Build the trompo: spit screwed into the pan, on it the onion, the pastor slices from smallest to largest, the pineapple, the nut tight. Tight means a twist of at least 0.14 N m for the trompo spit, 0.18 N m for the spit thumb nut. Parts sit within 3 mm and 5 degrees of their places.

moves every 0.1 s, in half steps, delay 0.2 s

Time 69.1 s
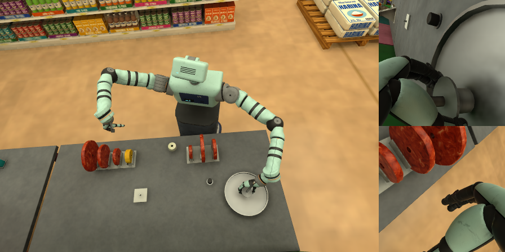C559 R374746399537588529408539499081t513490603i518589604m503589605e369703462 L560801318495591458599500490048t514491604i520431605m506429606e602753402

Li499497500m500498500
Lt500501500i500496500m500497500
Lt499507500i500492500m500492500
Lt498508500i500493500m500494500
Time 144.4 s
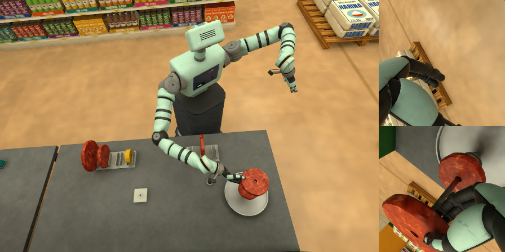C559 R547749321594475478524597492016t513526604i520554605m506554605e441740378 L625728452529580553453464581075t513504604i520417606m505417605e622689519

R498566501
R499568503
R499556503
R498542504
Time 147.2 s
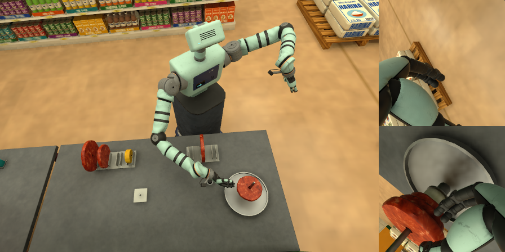C559 R535777325594476477523597492037t513514604i520564605m505564605e435756386 L625728452529580553453464581075t513504604i520417606m505417605e622689519

R397462516541494520500
R390462513543490524500
R385466509539486524500t500499500i500502500m500501500
R382470506533482523500
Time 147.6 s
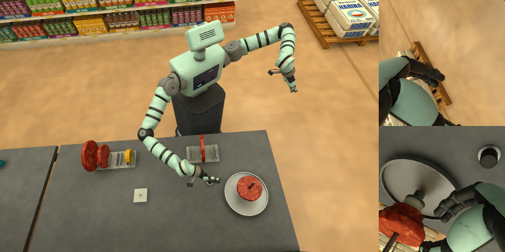C559 R515771328597493476511598518037t513514604i520564605m505564605e419745387 L625728452529580553453464581075t513504604i520417606m505417605e622689519

R383476503528482522500i500501500
R384480500523482523500
R382484501519480524500
R380488503514480524500
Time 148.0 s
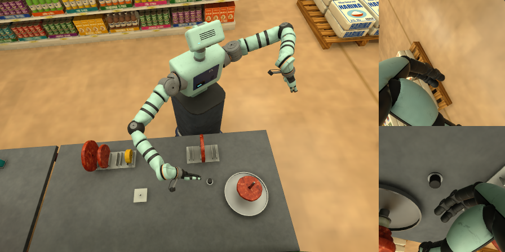C559 R489767329598515488491591540039t513514604i520565605m505565605e410730388 L625728452529580553453464581075t513504604i520417606m505417605e622689519

R383490503513480525500
R384490505510480525500
R382492506506480523500
R384494508504478524500
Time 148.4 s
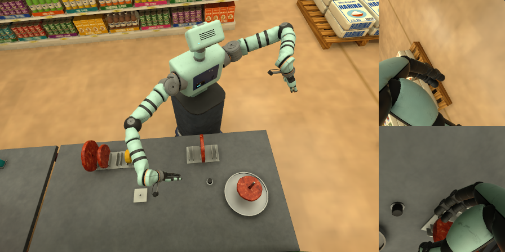C559 R462766330594533504469583547039t513513604i520565605m505565605e408721388 L625728452529580553453464581075t513504604i520417606m505417605e622689519

R383496510502478523500
R384496512499480523500
R385498514497482524500
R385498516495482525500
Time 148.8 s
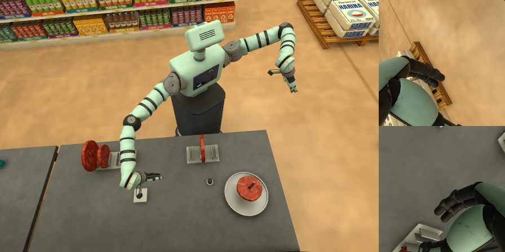C559 R436766332586548519449575543039t513513604i520565605m505565605e409716388 L625728451529580553453464581075t513504604i520417606m505417605e622689519

R386496521494482523500
R386496525493482525500
R387496530488482525500
R387496534487484524500
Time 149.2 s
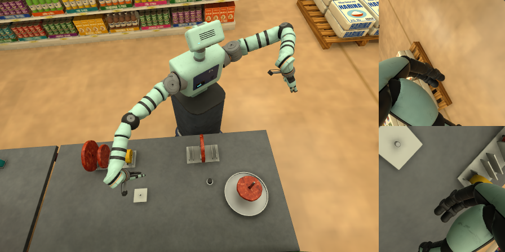C559 R410766335573562527432566532039t513513604i520565605m505565605e407713389 L625728452529580553453464581075t513504604i520417606m505417605e622689519

R388494539485484525500
R393494542483486524500
R395492548482488523500
R398488556482490523500
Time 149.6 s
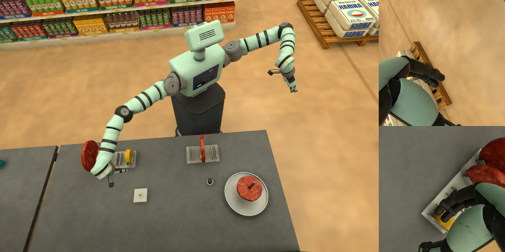C559 R384767343557577528418555517039t513513604i520565605m505565605e399707397 L625728452529580553453464581075t513504604i520417606m505417605e622689519

R402486563480492524500
R407486569477494523500
R411484576476494521500
R419480580476496519500
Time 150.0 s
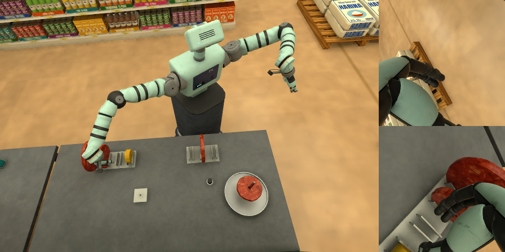C559 R362766355542589520409542504039t513513604i520565605m505565605e393694409 L625728452529580553453464581075t513504604i520417606m505417605e622689519

R430480578478498518500e498452560
R449484560483500514500e496468547
R468488539491500508500
R486494519496500505500
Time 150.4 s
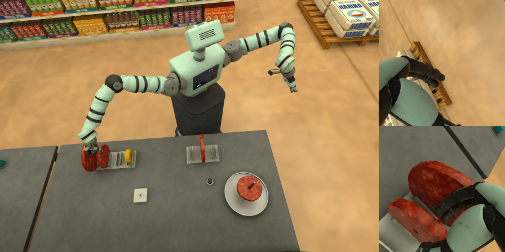C559 R344763371529596504404529496039t513513604i520565605m505565605e393680423 L625728452529580553453464581075t513504604i520417606m505417605e622689519

hold
R500496500500500500500
hold
hold
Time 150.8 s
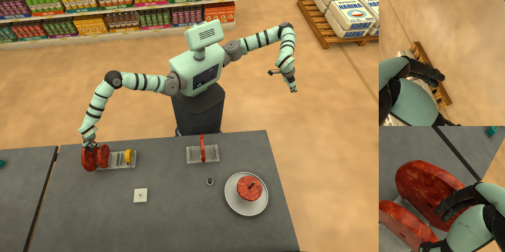C559 R342762374526597502404526495039t513513604i520565605m505565605e393677427 L625728451529580553453464581075t513504604i520417606m505417605e622689518

R501496504
hold
R499500503
R501506502
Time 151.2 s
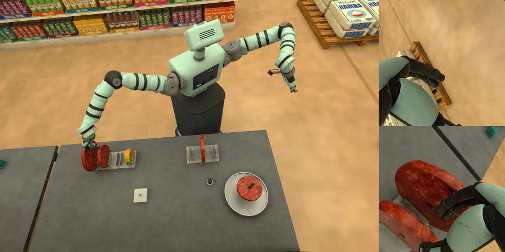C559 R342762374526597502404526495039t513513604i520565605m505565605e393677427 L625728452529580553453464581075t513504604i520417606m505417605e622688519

R501516502
R499528503
R499534503
R499538503
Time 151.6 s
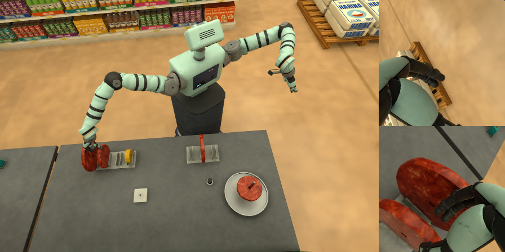C559 R342765374526597502404526495039t513513604i520565605m505565605e392678426 L625728452529580553453464581075t513504604i520417606m505417605e622688519

R499534503
R501528502
R501518504
R501510504
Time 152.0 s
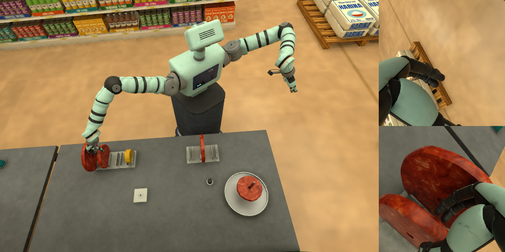C559 R341774374526597502404526495039t513513604i520565605m505565605e391682423 L625728451529580553453464581075t513504604i520417606m505417605e622688519

hold
R501498502
Rt500503500i500498500m500497500
Rt500505500i500495500m500495500
R499496503m500495500
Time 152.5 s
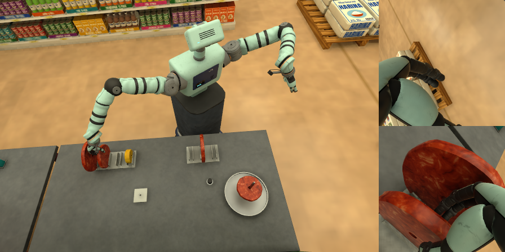C559 R342776374526597502404526495039t513513604i520565605m505565605e391684421 L625728452529580553453464581075t513504604i520417606m505417605e622688519

Rt500504500i500495500m500495500
Rt500504500i500495500m500495500
Rt500504500m500495500
Rt500504500i500495500m500495500
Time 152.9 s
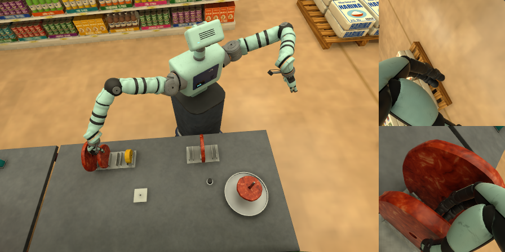C559 R342776374526597502404526495029t513518604i520560605m505560605e391684421 L625728452529580553453464581075t513504604i520417606m505417605e622688519

Rt500504500i500495500m500495500
Rt500504500i500495500m500494500
Rt500499500i500495500m500500499
Rt500508498i500498499m500497498
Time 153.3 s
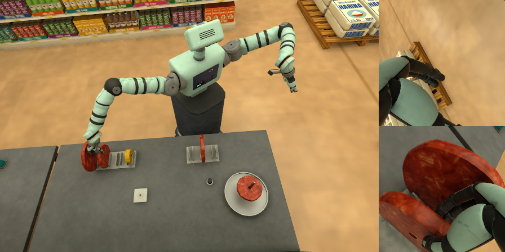C559 R341776374526597502404526495020t513522605i520554605m505554606e391684421 L625728452529580553453464581075t513504604i520417606m505417605e622688519

Rt501516495i499495498m500493497
Rt502522493i499492497m499490496
hold
Ri498490497m499489496
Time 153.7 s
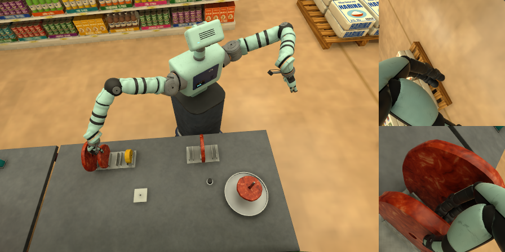C559 R341777374526597502404526495017t513524604i520553605m506553605e391684421 L625728452529580553453464581075t513504604i520417606m505417605e622688519

hold
hold
R502490503
R502484503
R499470503
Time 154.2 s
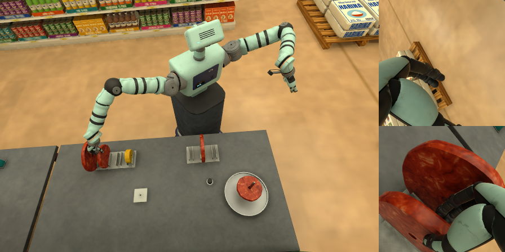C559 R341776374526597502404526495016t513524604i519552605m505552605e391684421 L625728451529580553453464581075t513504604i520417606m505417605e622688519

R501460504
R502454503
R502454503
R501466504
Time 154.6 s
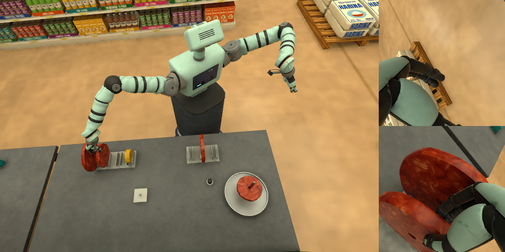C559 R341771374526597502403526495016t513524604i519552605m505552606e392681423 L625728451529580553453464581075t513504604i520417606m505417605e622688519

R499478503
hold
hold
hold
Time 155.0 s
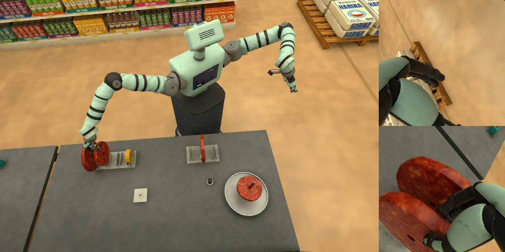C559 R341765374526597502404526495016t513524604i519553605m505552606e393678426 L625728452529580553453464581075t513504604i520417606m505417605e622688519

hold
R502492503
hold
R502492496499500498500
